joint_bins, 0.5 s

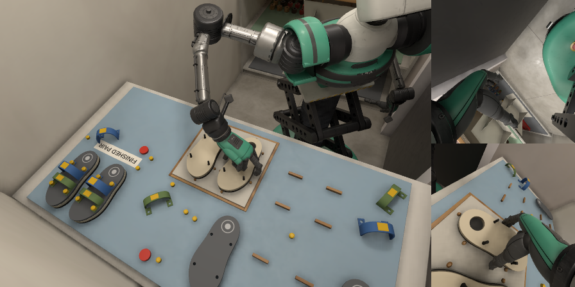R joints 84 132 -81 122 131 -59 -71, 294 -467 878, 4 -6 -100, 68 73 -1, 96, tips 15 -9 124, 24 102 125, 6 102 125, -10 40 64, -21 39 58. L joints -52 15 0 137 -6 -102 59, 12 275 603, -77 -19 -61, -26 -78 57, 96, tips 15 12 123, 21 -106 124, 4 -106 125, -13 -107 122, -28 -104 102. Torso joints 162. Base. Camera 705 -572 1596, -58 5 -81, 23 97 -10

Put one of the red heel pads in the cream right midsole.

129 131 140 127 132 117 133 255 128 128 128 128 128 128 128 128 128 128 128 129 128 128 129 128 128 128 128 128 128 128 255 128 128 128 128 128 128 128 128 128 128 128 128 128 128 128 128 128 128 128
